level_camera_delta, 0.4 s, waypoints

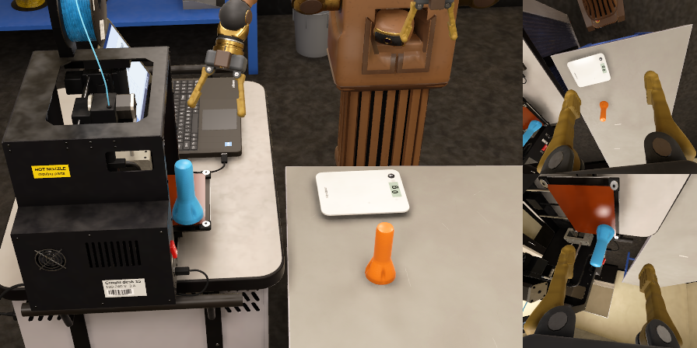R -112 991 1516, -21 77 -61, 97 7 -25, 100. L 379 906 1685, 0 100 0, 100 0 5, 100. Camera 1260, -1 61 79, 100 1 0

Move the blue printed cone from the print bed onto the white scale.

R457558390450519510500 L500500500
